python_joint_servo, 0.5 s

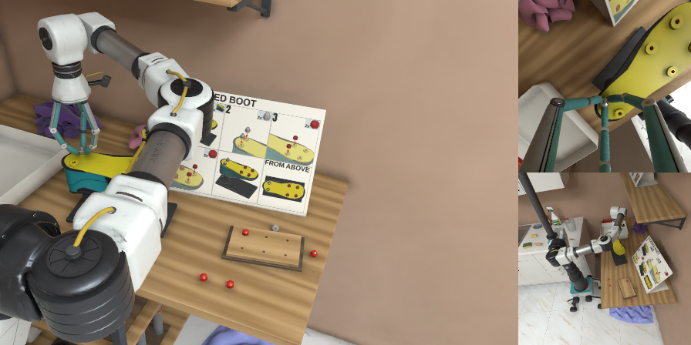R joints 99 -1 -85 64 -87 97 45, 539 176 184, 0 0 -100, -94 -35 0, 13, tips 0 -12 198, 11 6 199, -12 7 199. Torso joints 307. Camera -238 -472 840, 78 19 -60, 29 -95 8
arm.servo_j([1.734, -0.024, -1.482, 1.124, -1.525, 1.686, 0.793])
arm.gripper.move(0.013)
arm.move_thumb(0.000, -0.012, 0.198)
arm.move_index(0.011, 0.006, 0.199)
arm.move_middle(-0.012, 0.007, 0.199)
torso.move(0.307)

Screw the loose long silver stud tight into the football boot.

arm.servo_j([1.745, -0.028, -1.501, 1.118, -1.505, 1.677, 2.095])
arm.gripper.move(0.022)
arm.move_thumb(0.000, 0.011, 0.189)
arm.move_index(-0.017, -0.008, 0.185)
arm.move_middle(0.017, -0.012, 0.184)
